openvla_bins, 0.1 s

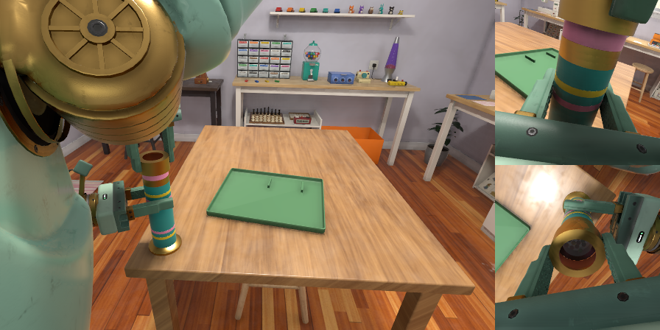R -179 -10 524, -2 89 45, -72 29 -62, 56. L -170 64 565, 92 -16 36, 40 42 -81, 48. Camera 1192, 2 -89 -45

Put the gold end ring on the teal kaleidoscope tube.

128 129 129 128 128 128 116 128 128 128 128 128 128 99
